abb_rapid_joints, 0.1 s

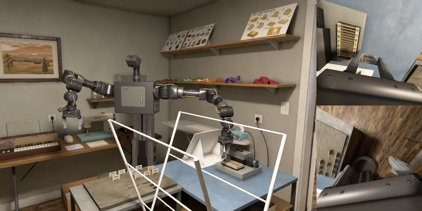R joints 113 27 -118 88 -73 21 150, 580 -255 1146, 0 0 -100, 0 -100 0, 110. L joints 90 95 -116 76 -62 9 -55, 267 745 965, 6 -4 -100, 79 -61 7, 49. Torso joints 874. Base. Camera 1837 759 1502, -94 -30 -14, -30 95 0
T_ROB_R: MoveAbsJ [112.5,26.9,-118.1,88.4,-73.1,20.5,149.7], vmax, fine, tool0;
T_ROB_R: g_MoveTo 110.0;
T_ROB_L: MoveAbsJ [90.2,94.7,-116.3,75.5,-62.1,9.3,-55.3], vmax, fine, tool0;
T_ROB_L: g_MoveTo 49.1;
Set_torso [873.6];
Set_base [0.0,0.0,0.0];

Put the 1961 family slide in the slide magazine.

T_ROB_R: MoveAbsJ [112.7,26.8,-118.1,88.2,-73.2,20.7,149.5], vmax, fine, tool0;
T_ROB_L: MoveAbsJ [92.7,99.7,-118.0,72.3,-63.7,10.9,-63.3], vmax, fine, tool0;
T_ROB_L: g_MoveTo 45.2;
Set_torso [871.7];
